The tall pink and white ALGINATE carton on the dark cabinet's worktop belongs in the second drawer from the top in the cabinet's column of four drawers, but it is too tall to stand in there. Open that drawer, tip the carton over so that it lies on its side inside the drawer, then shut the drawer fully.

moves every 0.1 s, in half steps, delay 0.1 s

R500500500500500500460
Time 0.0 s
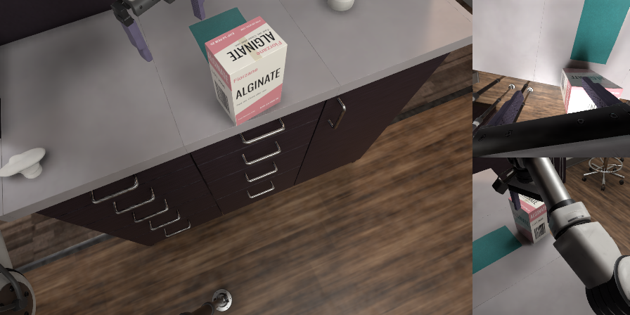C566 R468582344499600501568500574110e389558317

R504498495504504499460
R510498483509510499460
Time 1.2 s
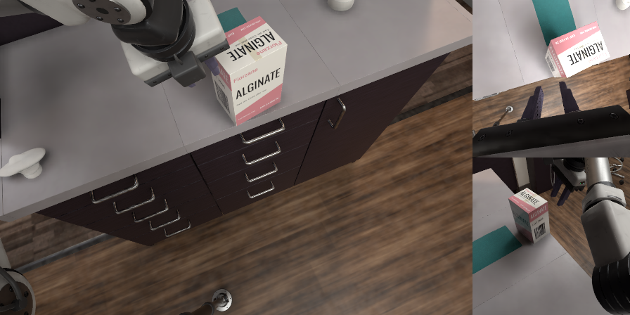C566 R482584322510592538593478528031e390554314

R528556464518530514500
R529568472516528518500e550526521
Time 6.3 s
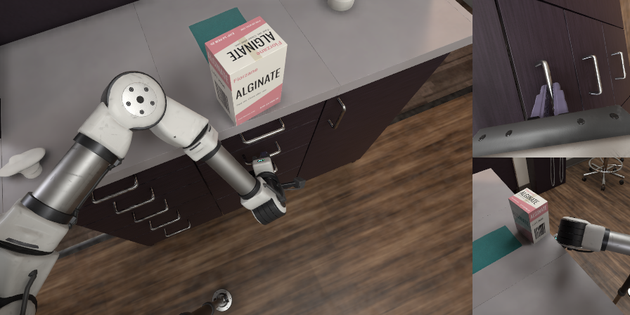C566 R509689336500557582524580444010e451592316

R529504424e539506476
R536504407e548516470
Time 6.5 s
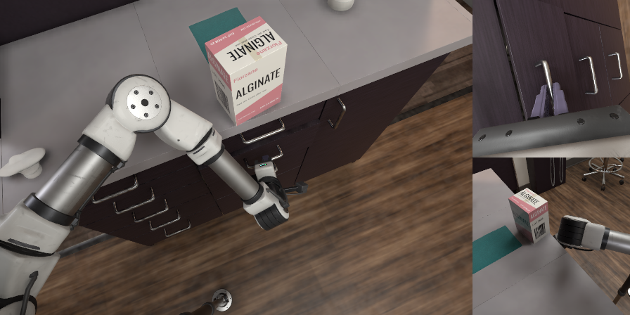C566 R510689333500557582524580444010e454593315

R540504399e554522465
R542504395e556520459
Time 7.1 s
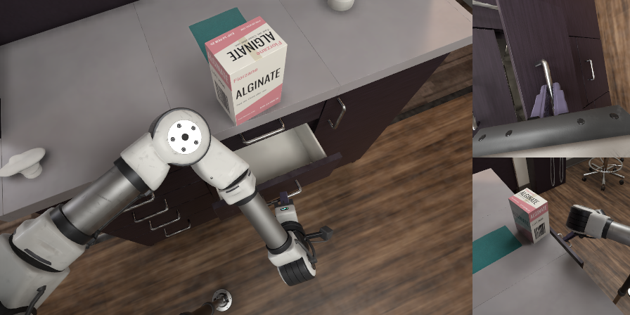C566 R523689302500557582524580444010e471600302

R540504396
R537504406
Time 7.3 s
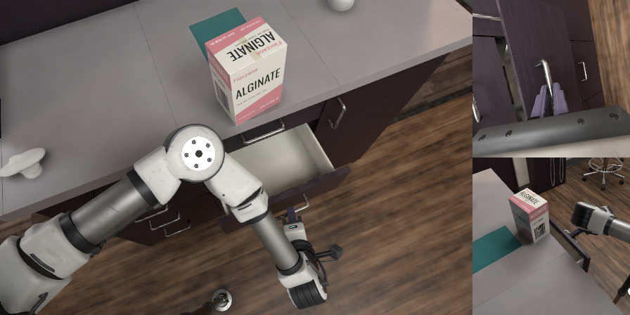C566 R527689291500557582524579444010e476602296

R531504418
R524504438
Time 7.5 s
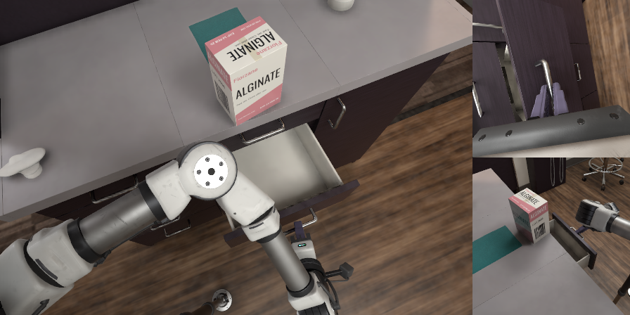C566 R530689284499558582524579444010e481605289

R518504457
R509504476
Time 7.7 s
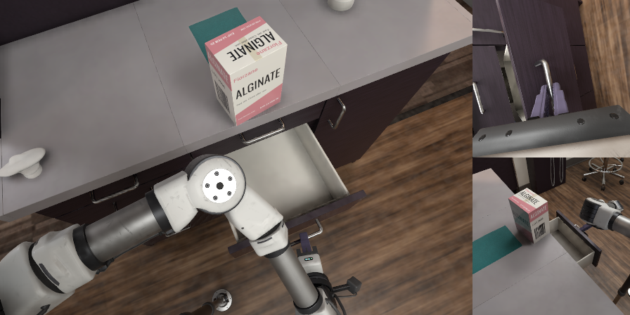C566 R533689275500558582524579444010e484606285

hold
hold
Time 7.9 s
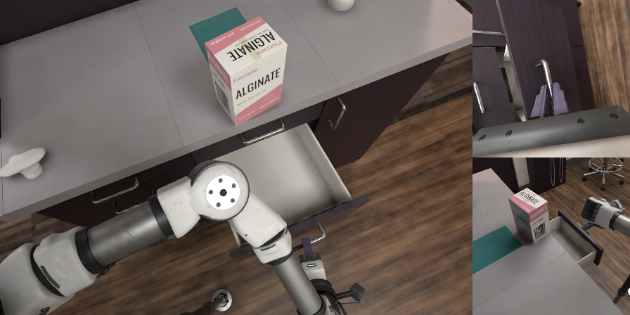C566 R534689273500558582524579444010e485607283

R504504492498504501540
R506504488498504501540
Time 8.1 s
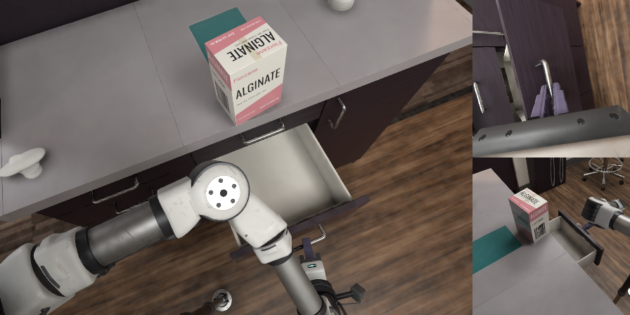C566 R534689273500558582524579444010e485607283

R507504485497504500540
R505502484497504500540
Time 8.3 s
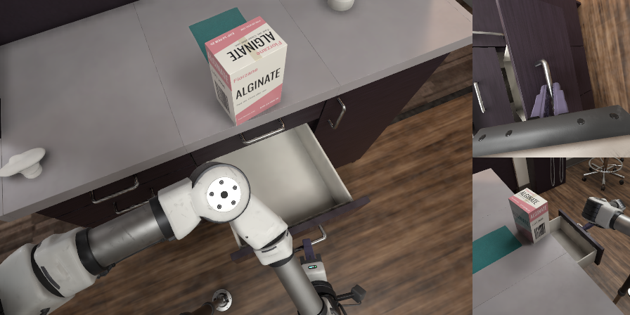C566 R534689272500558582524579444010e485607282

R504492475498504501540
R500478470498502501540e509484486
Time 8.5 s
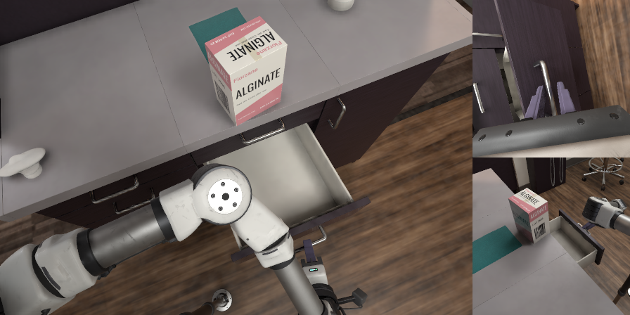C566 R535689270501558581523579443031e486607282

R496458461495504496540e511454487
R492444462491506491540e504436499
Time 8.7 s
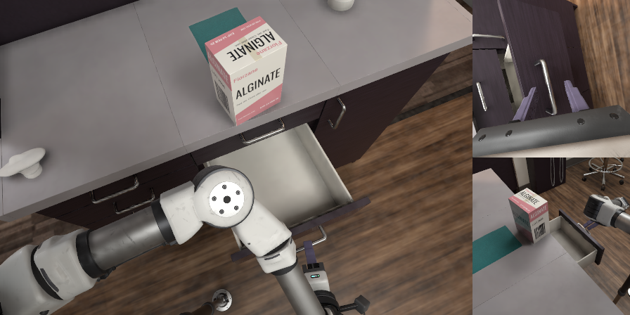C566 R535686266501559581523578442050e487606280

R482446493485510486540
R476456532477514482540
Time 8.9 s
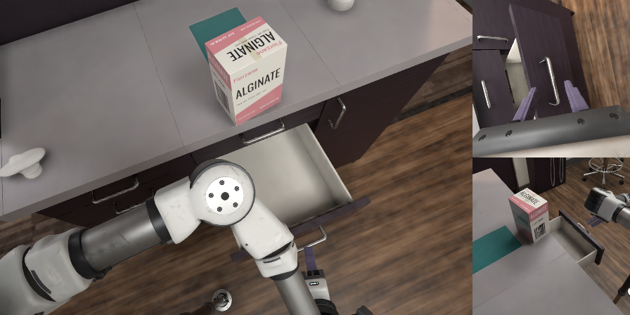C566 R534680262506562578524575438050e487599280

R473460554473516477540
R473460557473516477540
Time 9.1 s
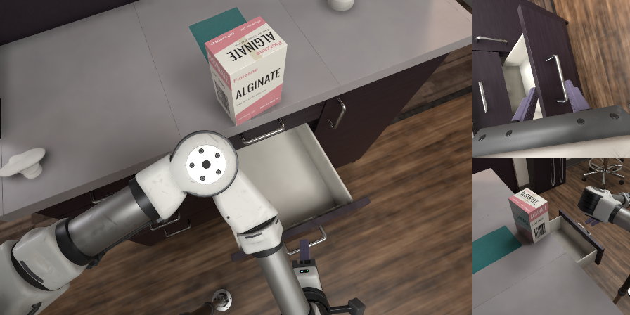C566 R532676266513567573525569433052e482592289

R473462557475516479540
R475462558473516477529e378468594
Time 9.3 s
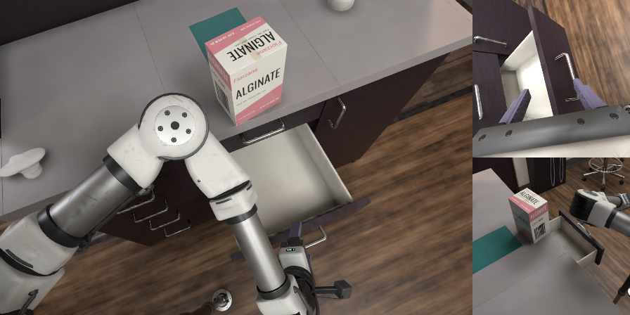C566 R528671273526573563527558423088e472586300

R474460556473516477500e363474588
R473458554473516477500
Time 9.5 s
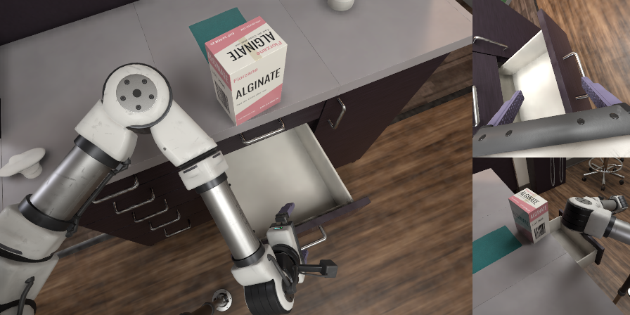C566 R525667280536576554526547416110e459582310

R473454552473516477500
R470454547473514477500
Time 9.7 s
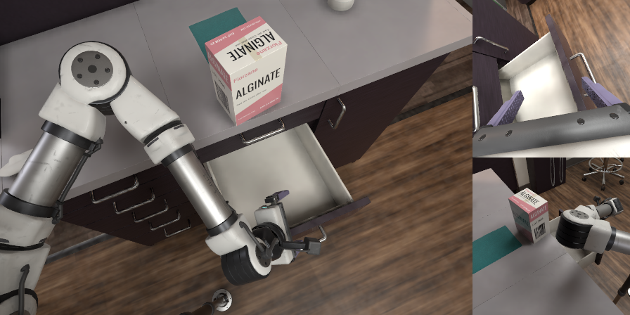C566 R522662286546577544524537410110e443579318

R466450542475514476500
R463444537476512473500e342486514
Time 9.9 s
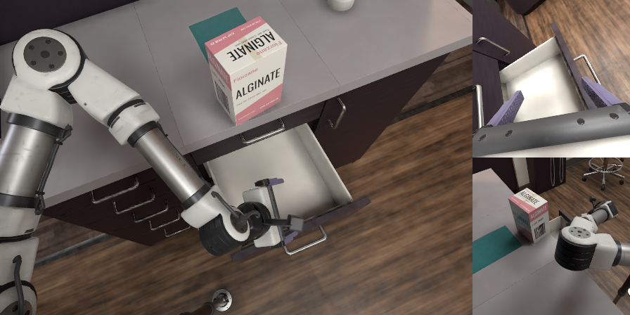C566 R518657290555577534522526406110e426577323

R460440530476510473500e344486500
R457436522476510473500e351492485
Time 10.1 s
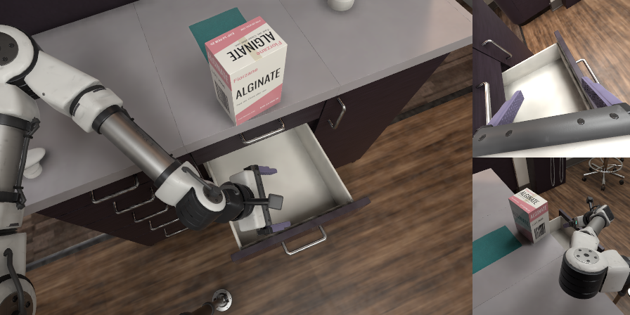C566 R514651294564573524520515403110e409576325

R453432514474508472500e354496473
R448426511474506472500e356490459
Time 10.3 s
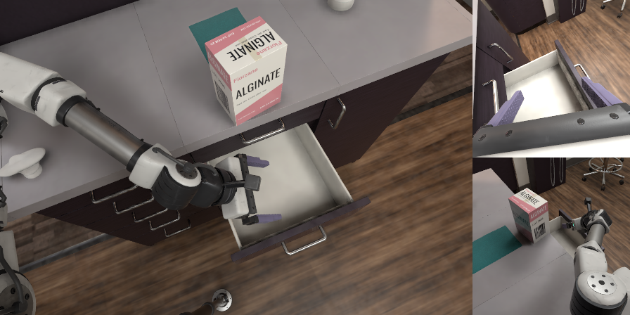C566 R510646296569570518518507402110e393574323

R442422515477502472500e364482443
R439420525480498473500e374470429
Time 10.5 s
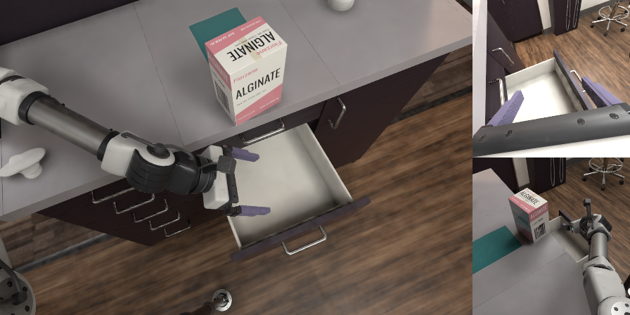C566 R503635297578561508515493401110e377573319

R438428548488488477500e392464423
R440440571497480485500e416466425
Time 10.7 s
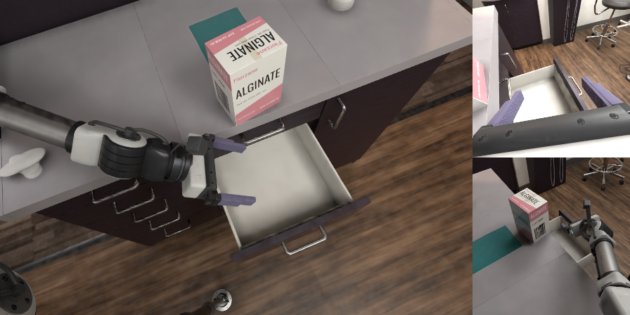C566 R496627301584554506516486402110e363570311

R451458588506474495500e443482445
R459470600513470501500e462500466
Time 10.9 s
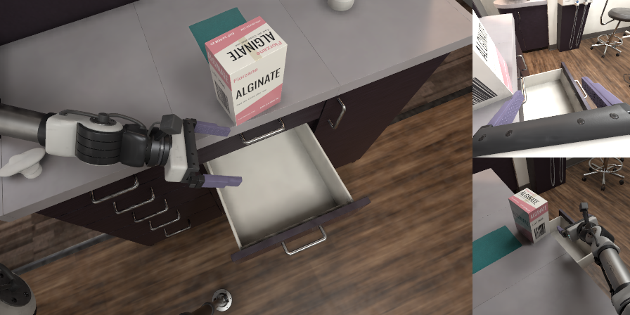C566 R491622307586551511522484404110e354566303

R464480600515468504500e477510482
R467486594516468505500e488512494
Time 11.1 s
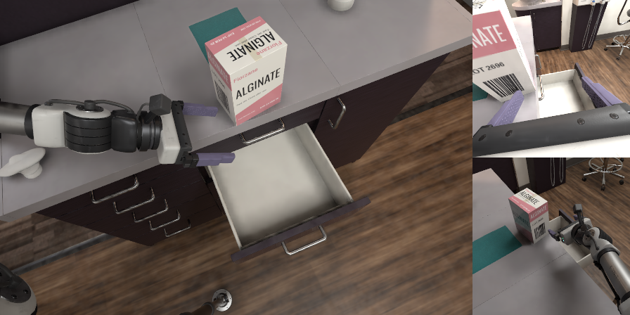C566 R486618317584550523532489406110e350565298

R476488575515474507500e494512502
R483492552509482506500e495522506
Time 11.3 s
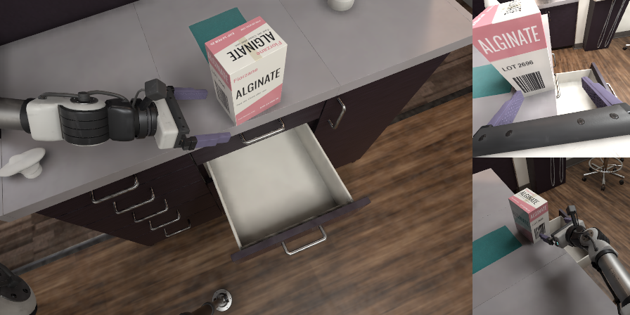C566 R481616330578550538545497411110e348566297

R492496526504490502500e498520507
hold
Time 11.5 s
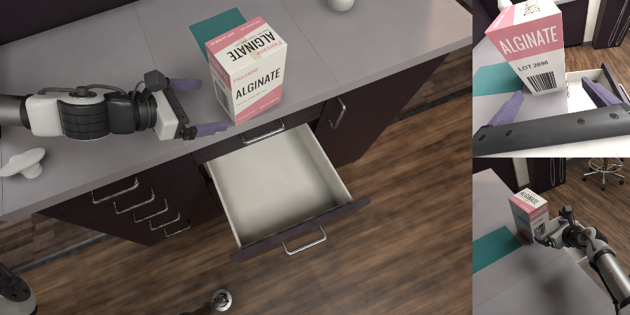C566 R480616334575550543550500414110e348568298

R500500500
hold
